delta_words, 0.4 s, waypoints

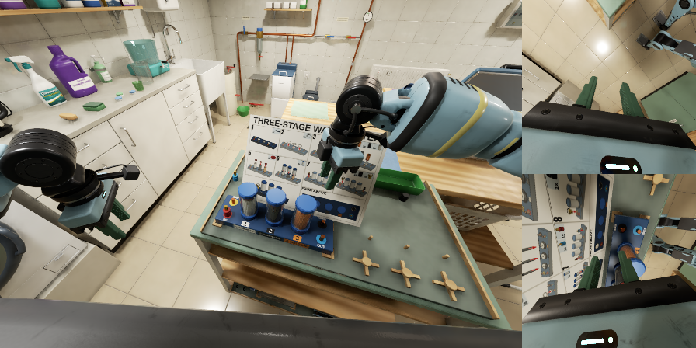R 177 336 319, 0 100 0, 6 0 -100, 34. L -335 380 208, 0 100 0, 32 0 -95, 42. Base. Head 3 45. Camera 1394, 0 71 71, 100 0 0

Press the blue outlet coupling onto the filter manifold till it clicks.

R away 1 tipaway 0 L right 0 tipaway 0 B514534357
